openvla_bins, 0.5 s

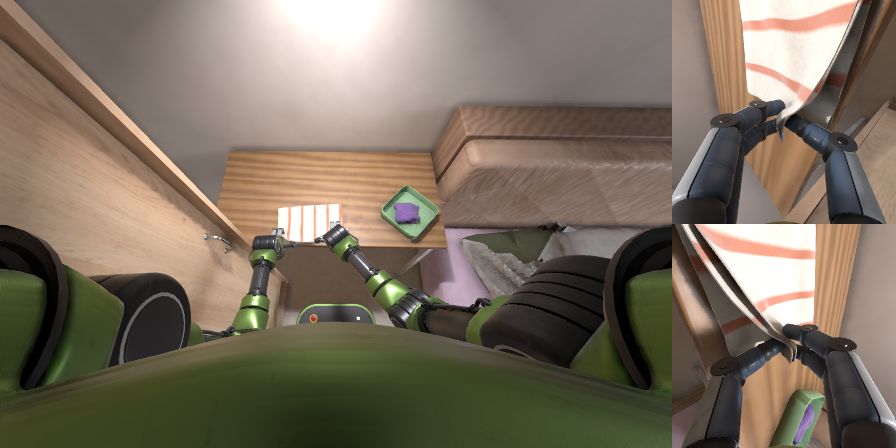R -4 17 1031, -5 -42 91, -5 -90 -42, 0, tips 0 -6 141, 12 7 144, -12 6 144. L -242 48 1035, -5 -41 91, 5 91 41, 0, tips 0 5 141, 12 -7 144, -12 -7 144. Base. Head 0 66. Camera 1789, 0 -41 -91

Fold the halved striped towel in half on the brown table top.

129 143 143 110 128 127 0 128 128 128 128 128 128 128 128 128 128 130 129 128 128 128 0 128 128 128 128 128 128 128 128 128 128 128 128 128 128
